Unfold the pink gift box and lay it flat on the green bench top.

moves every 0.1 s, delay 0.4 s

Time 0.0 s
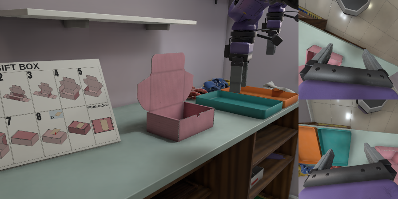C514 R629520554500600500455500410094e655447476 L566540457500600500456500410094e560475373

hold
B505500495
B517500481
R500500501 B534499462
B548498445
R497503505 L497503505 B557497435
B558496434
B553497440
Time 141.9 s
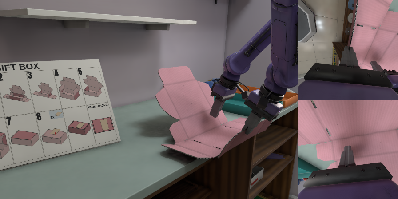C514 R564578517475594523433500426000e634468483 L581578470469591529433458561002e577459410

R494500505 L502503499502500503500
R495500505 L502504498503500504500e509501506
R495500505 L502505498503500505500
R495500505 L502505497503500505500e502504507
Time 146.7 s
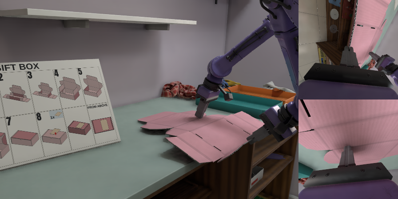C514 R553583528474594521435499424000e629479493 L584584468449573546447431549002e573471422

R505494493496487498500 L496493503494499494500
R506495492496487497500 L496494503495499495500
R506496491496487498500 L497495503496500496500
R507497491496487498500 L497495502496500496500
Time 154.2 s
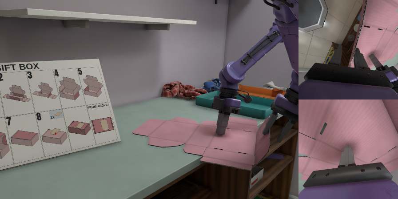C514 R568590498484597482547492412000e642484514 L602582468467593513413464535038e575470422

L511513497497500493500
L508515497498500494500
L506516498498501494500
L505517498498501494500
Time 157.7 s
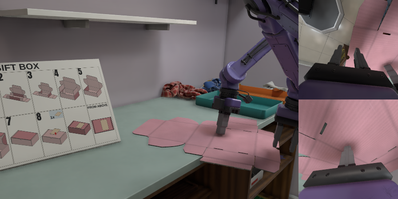C514 R568590498483597482547492412000e642484514 L606585462487599505408486537029e564475419

L454496482e468506455
L451498481499500498489
L450498480499500498500
L449498480499500498500
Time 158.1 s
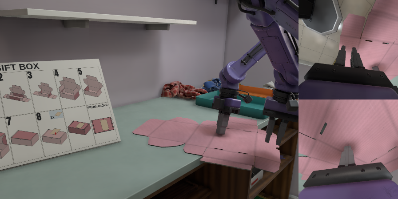C514 R568590498483597482547492412000e642484514 L594581456490599504408489538011e553474406

R500504500 L451499481501500497500e477515445
L452500482504500495500
L455503483507500494500
R501505500 L456504483508500494500
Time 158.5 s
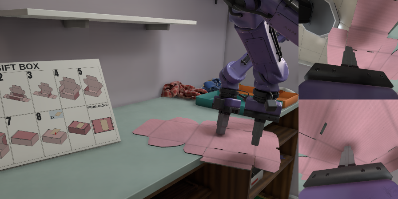C514 R568590498483597482547492412000e642484514 L577580449493600503408492538000e544477389

L458506485508500494500
L461507488508500495500
R501504500 L466508491507500496500
L474508493505500497500e499523471
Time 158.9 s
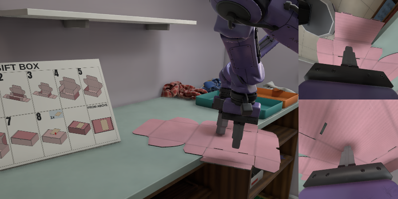C514 R568590498484597482547492412000e642484514 L562580443500600510407496538000e537485368

L485505496
L493503498501500499500
R500505500
hold
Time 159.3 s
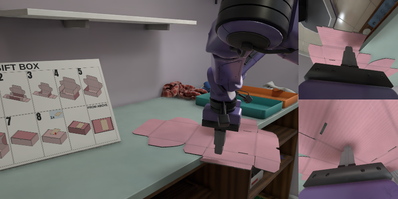C514 R568590498483597483547492412000e642484514 L549583439506598519407498537000e537494352

hold
L499500501
hold
hold
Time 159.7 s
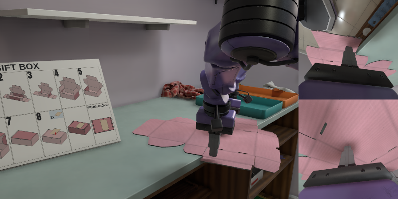C514 R568590498483597483547492412000e641484514 L548583438506598520407499537000e536496350

R501504500 L500503500
L500506499
L500510498
L499512498
L498513497
L498514496
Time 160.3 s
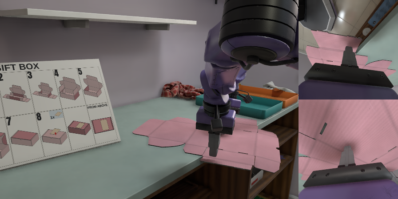C514 R568590498483597482547492412000e642484514 L548584438506598519407499537000e536496351

L498513494
L497512492
L496511490
L495511489
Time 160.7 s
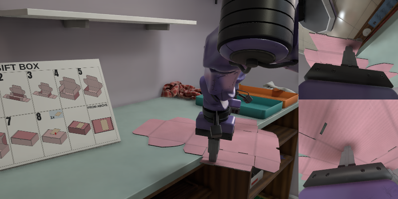C514 R568590498483597482547492412000e642484514 L548588437506598519407499537000e536498351

L495511489
L495511490
L497512493
L499513498
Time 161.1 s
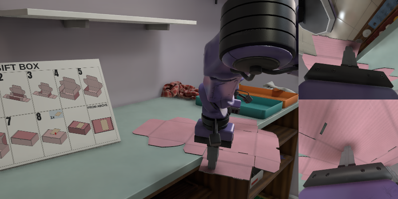C514 R568590498483597482547492412000e642484514 L547592434506598520407499537000e536500348

L501514502
L502514506
L503513507e495503514
L503512508
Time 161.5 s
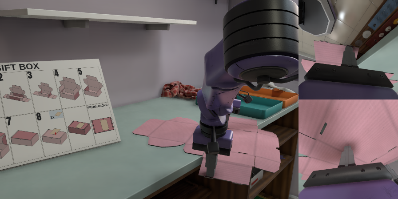C514 R568590498483597483547492412000e642484514 L546596431506598520407499537000e536502346

L503510507
L502507506
hold
L500502502
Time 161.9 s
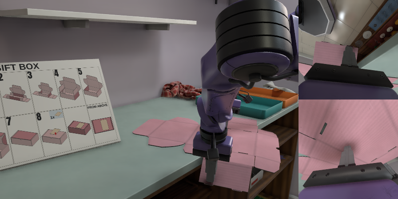C514 R568590498483597483547492412000e642484514 L547601433506598519407499537000e535503351

hold
hold
R500505500
hold
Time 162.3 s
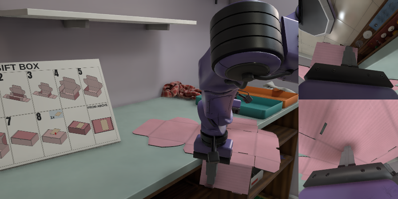C514 R568590498483597483547492412000e642484514 L547602434506598519407499537000e534503353

hold
L498496496
L497490491
L496481489
L497475492
R501504500 L500469501
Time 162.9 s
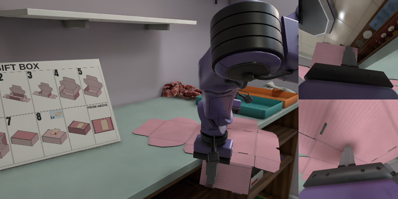C514 R568590498484597483547492412000e642484514 L547602434506598519407499537000e534503353

L504466511
R501505500 L506469521
L506475528e496482526
L503483534
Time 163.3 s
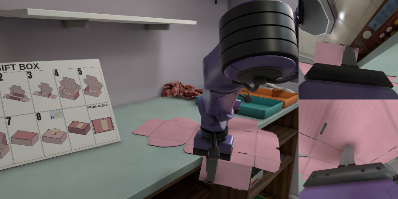C514 R568590498484597483547492412000e642484514 L546594431506598520407498537000e537502346

L501488538
L497492542
L496494544
L497497544
